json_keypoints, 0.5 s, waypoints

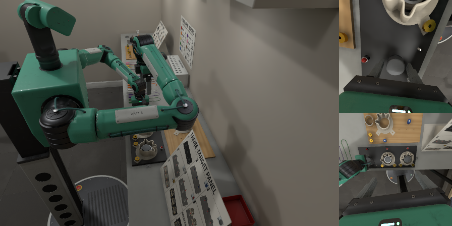R 423 31 368, 0 0 -100, 0 -100 0, 110. L 439 259 25, 0 0 -100, -99 14 0, 64. Base. Camera 215 -825 900, 29 73 -62, 94 -34 3
{"right": {"points": [423.2, 31.0, 487.6, 423.0, 95.8, 367.5, 423.0, -34.2, 367.7]}, "left": {"points": [439.5, 259.6, 144.9, 397.7, 265.3, 24.9, 480.9, 253.1, 24.8]}, "base": [0.0, 0.0, 0.000]}

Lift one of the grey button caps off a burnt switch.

{"right": {"points": [422.9, 30.3, 487.0, 422.8, 95.2, 367.0, 422.8, -34.8, 367.1]}, "left": {"points": [439.4, 259.3, 145.1, 410.2, 264.0, 25.1, 468.8, 255.4, 25.1]}, "base": [0.3, 0.2, 0.000]}
